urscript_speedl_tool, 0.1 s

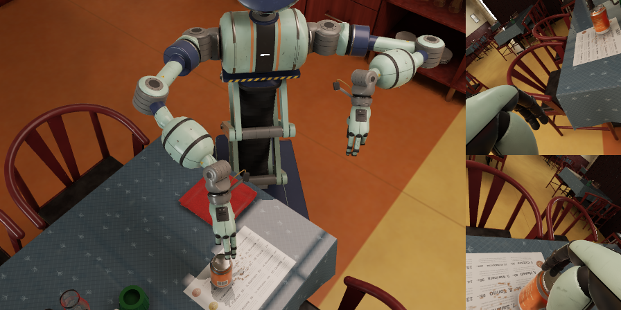R -3 1242 695, 1 100 1, 14 1 -99, 93, tips 15 -7 124, 24 101 125, 6 101 125, -10 40 66. L 399 1202 1032, 1 100 -1, 8 1 100, 59, tips 15 -10 124, 24 -84 126, 6 -84 126, -10 -40 66. Camera 1384, 1 78 63, 100 -1 0

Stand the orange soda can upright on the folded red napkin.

speedl(in_tool([-0.042, 0.101, -0.002, -0.03, 0.02, 0.08]), a=5) # right
rq_move(7) # right
set_thumb([0.000, 0.000, 0.000]) # right
set_index([0.000, 0.000, 0.000]) # right
set_middle([0.000, 0.000, 0.000]) # right
set_ring([0.000, 0.000, 0.000]) # right
speedl(in_tool([0.000, 0.000, 0.000, 0.00, 0.00, 0.00]), a=5) # left
rq_move(97) # left
set_thumb([0.000, 0.000, 0.000]) # left
set_index([0.000, 0.000, 0.000]) # left
set_middle([0.000, 0.000, 0.000]) # left
set_ring([0.000, 0.000, 0.000]) # left
